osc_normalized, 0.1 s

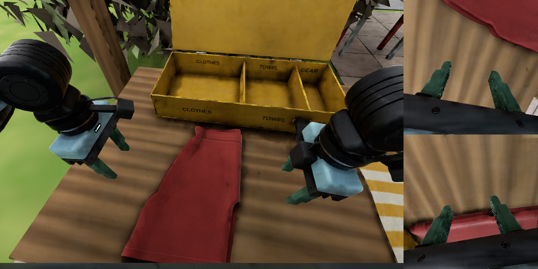R 355 -180 99, 2 14 -99, -99 14 0, 59. L 406 186 101, -2 -14 -99, -99 14 0, 59. Base. Head 0 52. Camera 209 0 441, 62 0 -79, 0 -100 0

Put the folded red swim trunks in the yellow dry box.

[0.011, 0.090, -0.016, 0.000, 0.000, 0.000, -0.07, -0.012, -0.081, -0.016, 0.000, 0.000, 0.000, -0.08, 0.000, 0.000, 0.000, 0.000, 0.000]
